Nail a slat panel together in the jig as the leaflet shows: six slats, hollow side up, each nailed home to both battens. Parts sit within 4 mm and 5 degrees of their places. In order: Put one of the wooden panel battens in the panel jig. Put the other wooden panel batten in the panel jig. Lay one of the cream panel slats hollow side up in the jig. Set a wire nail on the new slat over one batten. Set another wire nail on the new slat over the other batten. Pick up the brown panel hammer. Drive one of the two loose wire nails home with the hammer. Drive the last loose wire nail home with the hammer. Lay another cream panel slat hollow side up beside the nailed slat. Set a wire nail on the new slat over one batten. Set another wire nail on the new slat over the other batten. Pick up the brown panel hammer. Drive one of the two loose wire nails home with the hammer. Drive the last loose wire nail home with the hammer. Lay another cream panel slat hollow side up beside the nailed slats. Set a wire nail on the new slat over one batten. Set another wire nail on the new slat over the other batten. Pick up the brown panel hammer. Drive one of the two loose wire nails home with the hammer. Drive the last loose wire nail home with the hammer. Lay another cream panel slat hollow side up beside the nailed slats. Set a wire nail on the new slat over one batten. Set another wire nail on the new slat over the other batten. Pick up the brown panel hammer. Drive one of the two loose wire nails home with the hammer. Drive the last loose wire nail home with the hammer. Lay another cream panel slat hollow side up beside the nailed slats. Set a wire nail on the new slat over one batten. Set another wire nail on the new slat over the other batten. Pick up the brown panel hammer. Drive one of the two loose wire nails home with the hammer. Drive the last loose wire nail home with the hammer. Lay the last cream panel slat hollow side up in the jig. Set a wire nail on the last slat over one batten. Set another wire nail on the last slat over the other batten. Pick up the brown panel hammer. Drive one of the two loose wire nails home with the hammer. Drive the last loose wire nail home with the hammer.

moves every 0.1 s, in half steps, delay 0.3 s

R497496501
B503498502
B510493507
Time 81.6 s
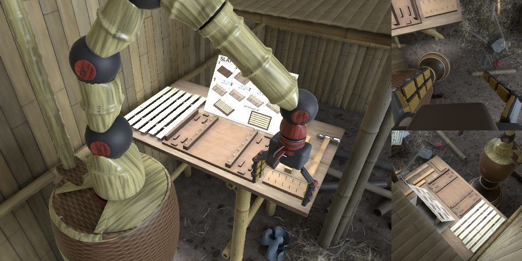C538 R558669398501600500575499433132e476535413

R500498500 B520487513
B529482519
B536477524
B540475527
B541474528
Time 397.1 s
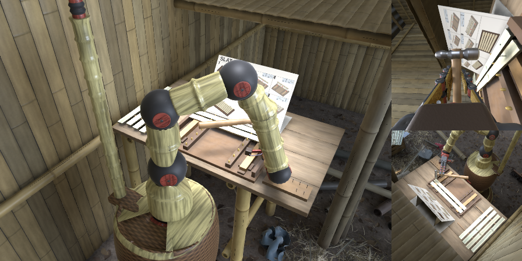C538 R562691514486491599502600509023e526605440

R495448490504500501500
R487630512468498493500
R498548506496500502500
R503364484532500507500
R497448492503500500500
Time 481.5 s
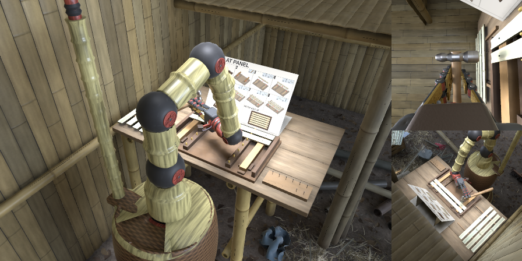C538 R494703557440500580502600502023e508604471

R485626502475498480500
R496544504497500500500
R512362489527500521500
R504450490503500503500
R485626502476500479500
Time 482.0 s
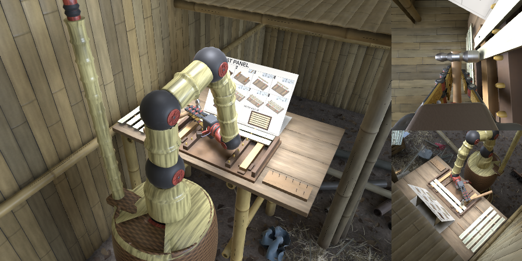C538 R492712558439503579504600500024e511610475

R496544502496500499500
R512362487525500520500
R504448490502500504500
R486626504475500480500
R496544504496500499500
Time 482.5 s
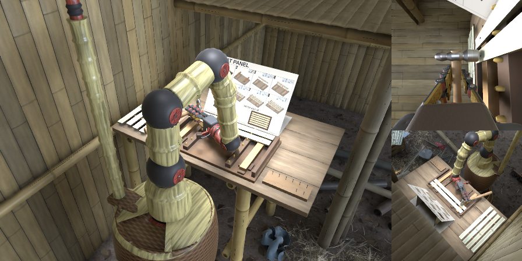C538 R494704558441496580499600504023e511611476

R512364489525500520500
R502450491503500503500
R485628502476498479500
R496544502499500499500
R513364488527500521500
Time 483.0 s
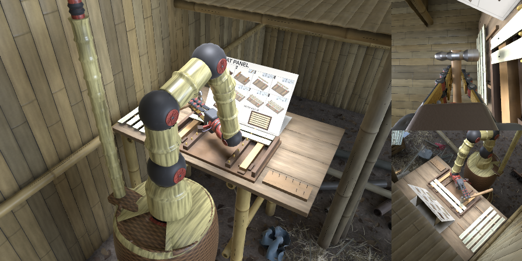C538 R494695557441492580497600508023e508606471

R504450490503500503500
R485626502475498480500
R496544504496500499500
R515342486530500524500
R511314475530500521500
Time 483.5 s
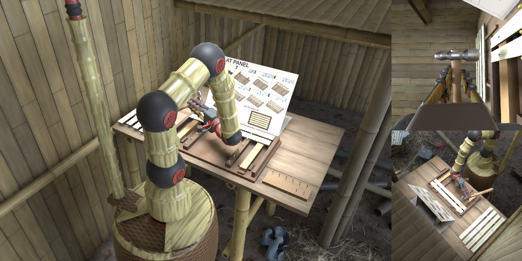C538 R493703556440499580502600503023e508604471

R499412477
R501486496
hold
hold
hold
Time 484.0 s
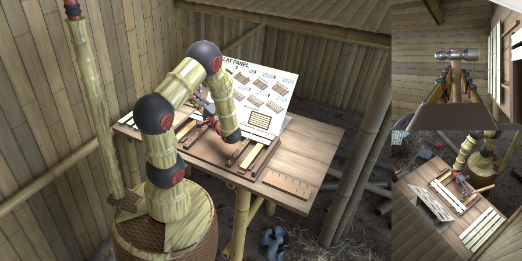C538 R493686554441484579492599514023e505602468

hold
hold
hold
hold
hold
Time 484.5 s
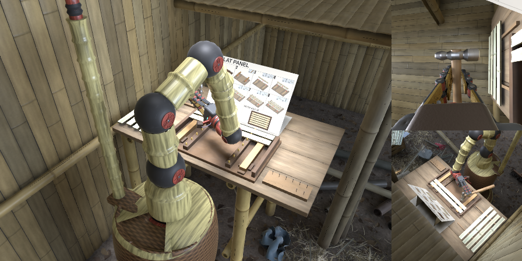C538 R494686555441484579492599515023e506602468

R518494486499500499500
R538494472496500496500
R562492456491500495500
R580492445490500494500
R591490439488498492500
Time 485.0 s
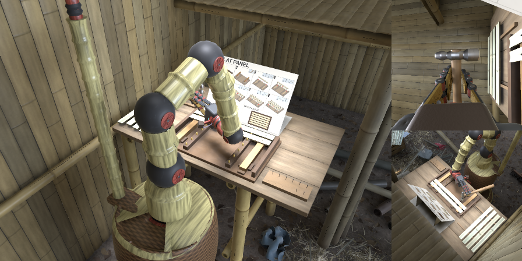C538 R495687554441484579492599514023e506602468

R592492438487498491500
R593492440487500491500
R593494443487500491500
R596496446487500488500
R599500451485500487500
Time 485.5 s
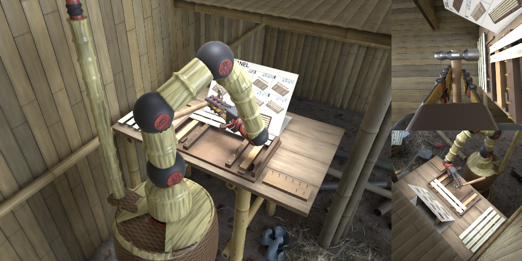C538 R518686539439498580499600502023e512598457

R602502457482498484500
R601504461476496482500
R603506465475496478500
R604506469476496476500
R607508472476496479500
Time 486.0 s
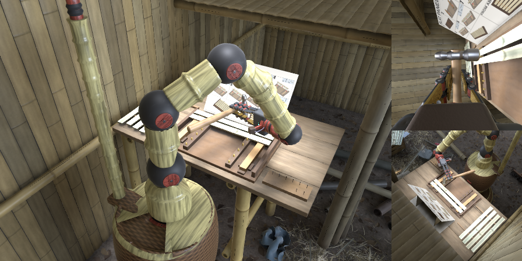C538 R545687526439517578511599487023e520597449

R606510474476496479500
R606510474476496476500
R606508474476496476500
R605508472476496476500
R606508474476496476500
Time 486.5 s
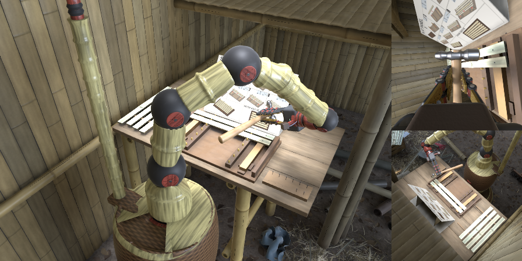C538 R573690518442545568530589467023e529598448

R608510475476496476500
R606514479476496476500
R601520488476496476500
R592522499476494473500
R578524508475492470500
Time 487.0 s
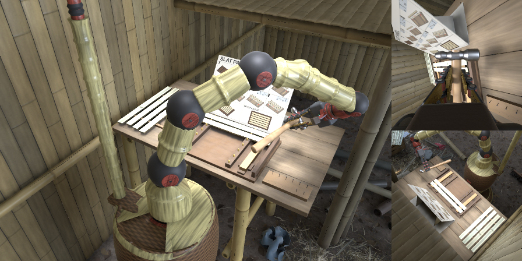C538 R601694511450569552548572450023e541603450

R566524516477490469500
R561528522477490469500
R560530526478490470500
R560534529478488470500
R559534530477488469500
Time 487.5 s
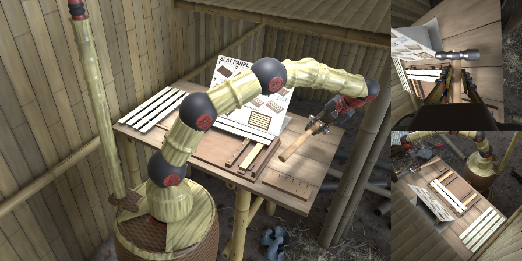C538 R623702512466588532566547442023e550611457

R556534531477488469500
R554534529480488469500
R548542527481490473500
R541550523486492477500
R523558513492496485500
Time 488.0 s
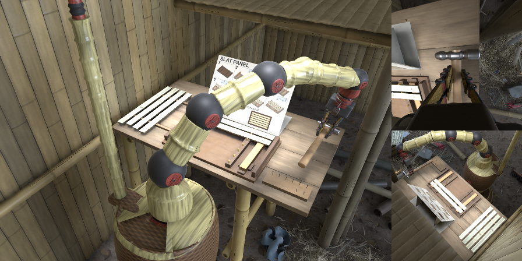C538 R639712519487599509580516443023e554619469

R507558507
R499542501
R497524500
R497506500
hold
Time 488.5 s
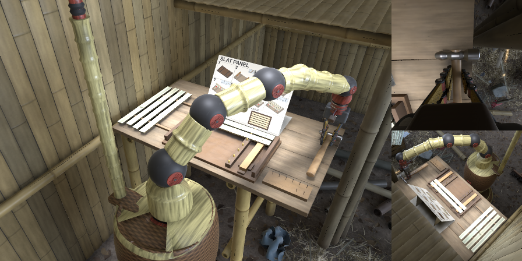C538 R647728523500600500584500446023e556628476

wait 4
R497494500
R494494500
hold
hold
hold
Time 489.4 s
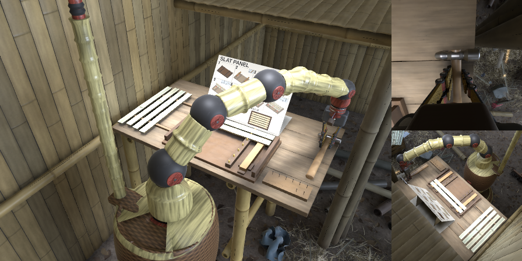C538 R647731523500600500584500446023e557630476

R497494500499500499519
hold
R497494500
hold
hold
hold
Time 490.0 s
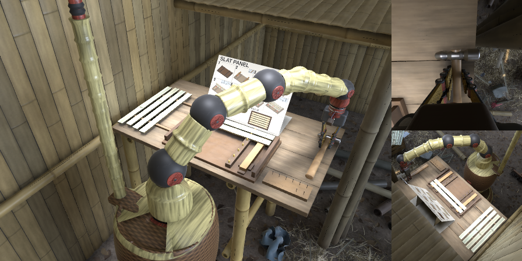C538 R646731523500600499584500446023e557630477

hold
hold
R497474500
R496450499500500500495
R481422497
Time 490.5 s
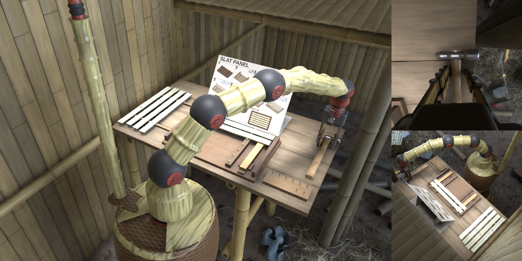C538 R646731523500600500584499446042e557630477

R458416493
R427430489500500500505
R400458484
R388476481
R388478481
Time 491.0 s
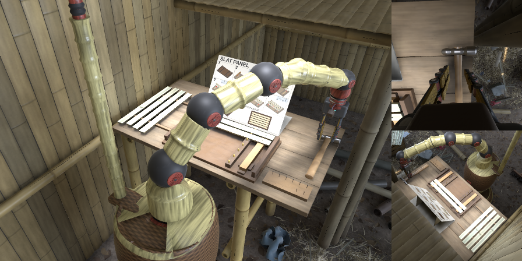C538 R643718523501600500584499446042e552621475

R387480483
R386482487500502503500
R385484494
R384486502
R384488507
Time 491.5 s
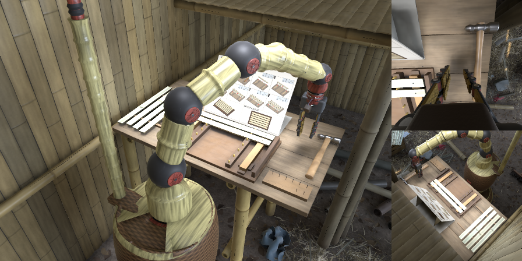C538 R618711519501600500584499446037e531601468

R386492511
R386494520
R387498525
R388500530499500501500
R391502532
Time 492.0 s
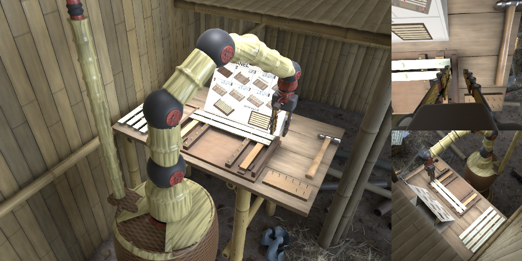C538 R589708519501600500584499445037e511590462

R393502536
R393502539
R392502538
R393502536
R395502538
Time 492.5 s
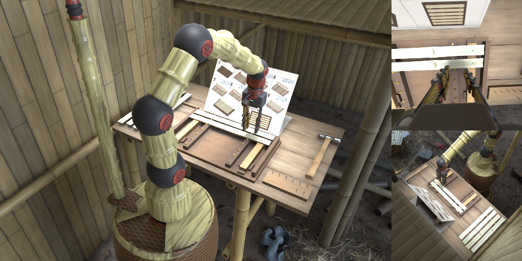C538 R560708526502600500583498445037e496586459

R395502538
R395502538
R393504536
R393504536
R395502538
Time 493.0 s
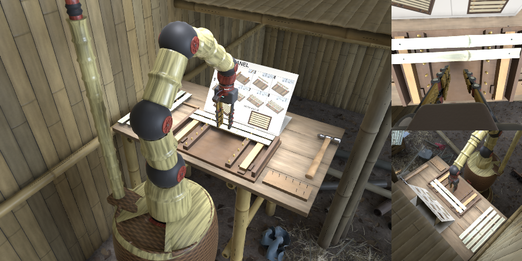C538 R529710537502600500583499445037e487584459

R395502538
R393502539
R393502539
R395502538
R395502538
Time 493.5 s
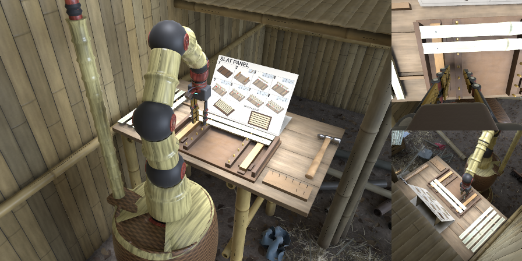C538 R503711546501600500583499445037e480585462

R393502539
R393502539
R393502539501502501500
R395502538
R400502535
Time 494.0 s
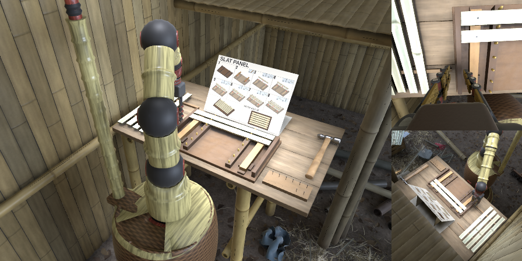C538 R472713558501600500584499445037e473586469

R421500529
R445500520
R472498510
hold
hold
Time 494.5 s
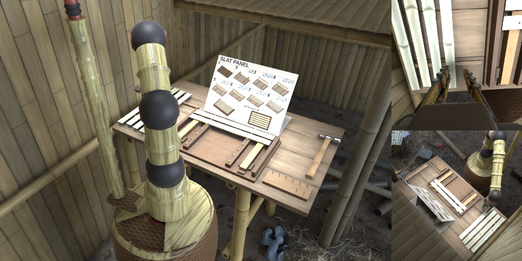C538 R447714567501600500583499444037e464590478

hold
hold
hold
hold
hold
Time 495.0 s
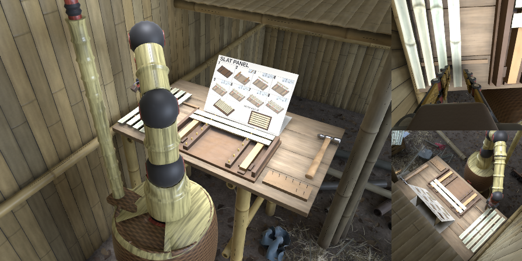C538 R443714568500600500583500444037e463591480

hold
R504496496
Re501522499
Re500522500
hold
R500496497500500500500
R500498500
R509500511
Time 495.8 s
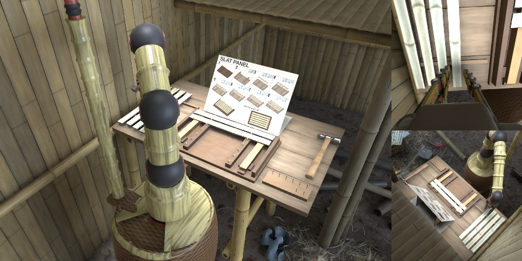C538 R443714568500600500583500444037e463592479

R519504524
R533508545
R542512561
R550514571
R548516572
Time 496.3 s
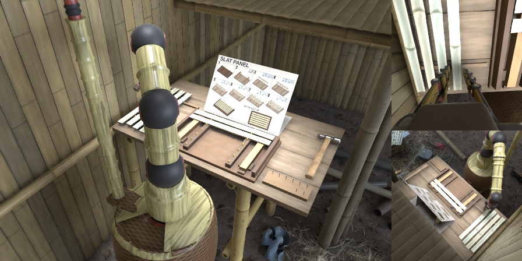C538 R446715572500600500583500444037e464593481

R545518564
R537522552
R526520537
R518518522
R509508508
